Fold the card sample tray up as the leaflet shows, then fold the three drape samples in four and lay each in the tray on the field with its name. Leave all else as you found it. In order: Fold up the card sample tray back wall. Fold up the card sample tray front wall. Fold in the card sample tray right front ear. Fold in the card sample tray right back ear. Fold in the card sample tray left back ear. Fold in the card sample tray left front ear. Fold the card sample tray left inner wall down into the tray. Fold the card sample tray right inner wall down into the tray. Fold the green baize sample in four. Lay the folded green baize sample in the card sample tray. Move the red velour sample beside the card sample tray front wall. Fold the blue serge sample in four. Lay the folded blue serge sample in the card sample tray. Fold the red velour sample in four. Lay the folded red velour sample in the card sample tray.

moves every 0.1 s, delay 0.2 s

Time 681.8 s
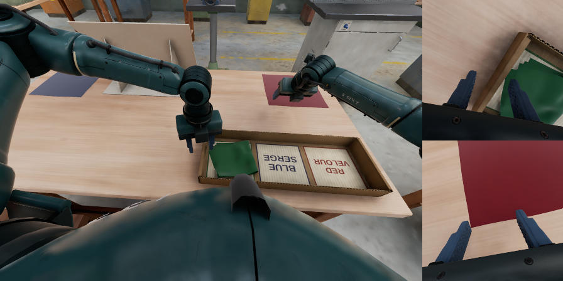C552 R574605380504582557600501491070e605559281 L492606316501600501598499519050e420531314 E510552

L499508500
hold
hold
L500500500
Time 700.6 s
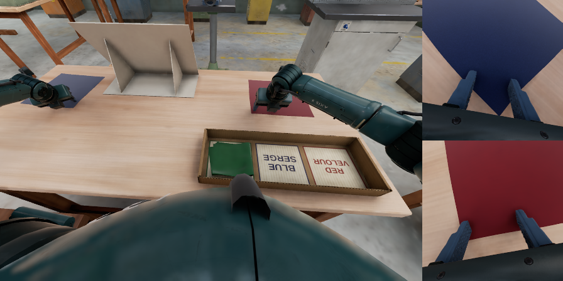C552 R554615373504589546600501490070e596562287 L344614382466572561587500549050e379546283 E510552

R494505496498500500500 L499506494497500499500
R490505494497500500500 L498506490496499498500
R486505492496499500500 L498507487495499498500
R484506491495499500500 L498508487495500498500
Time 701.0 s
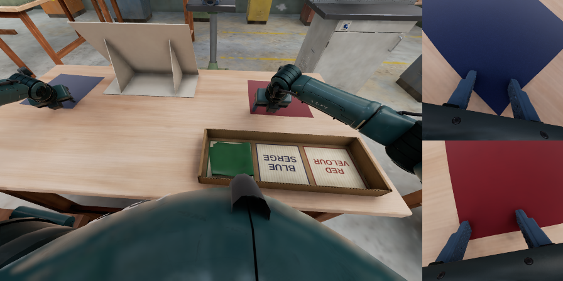C552 R553615372503589545600501491070e596562287 L345614380467573560587500549050e378546281 E510552

R484506490495500500500 L497509486495500498500
R485507490495500500500 L497510486495499498500
R485507491495500500500 L497510486495499498500
R484507491495500501500 L497511485494499497500
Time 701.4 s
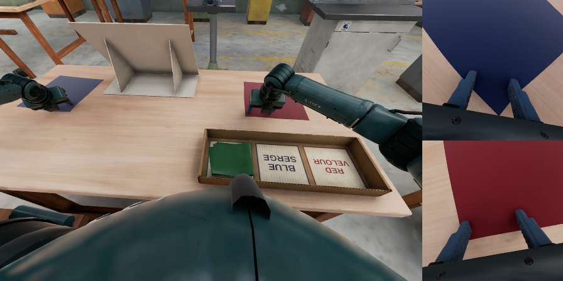C552 R547615368503591541600501491070e593562288 L344614376468576556587500549050e376545278 E510552

R484507490495500500500 L497511485494500497500
R484507490495500500500 L497512484494499498500
R484507490495499500500 L497512484494499498500
R484507490495499501500 L497512483494499497500
